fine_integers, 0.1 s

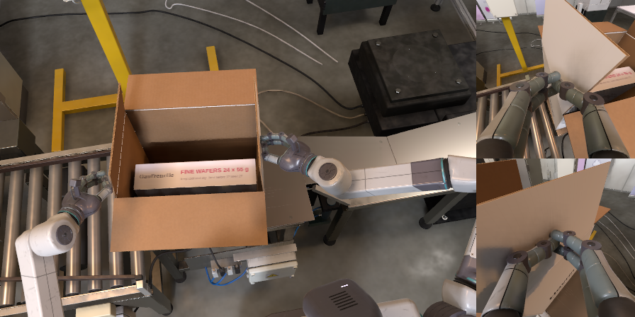R 619 18 469, 74 57 -36, 61 -79 0, 0, tips 0 -3 143, 12 1 145, -12 1 145. L 588 477 469, 81 -34 -47, -39 -92 0, 0, tips 0 3 144, 12 -1 145, -12 -1 145. Camera 38 156 1523, 46 -5 -89, -16 -99 -3
61927,1836,46866,-22013,-7539,-15092,0,0,-264,14332,1151,104,14537,-1151,103,14499,58837,47653,46945,24852,-5009,14871,0,0,261,14357,1151,-87,14530,-1152,-88,14530

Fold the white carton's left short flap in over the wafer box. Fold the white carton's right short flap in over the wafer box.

62453,6464,46212,-22044,-7505,-15129,0,0,936,13632,1152,-896,13937,-1152,-897,13999,58275,42971,46355,24826,-5018,14856,22,0,-1139,13557,1152,1013,13929,-1151,1012,13930
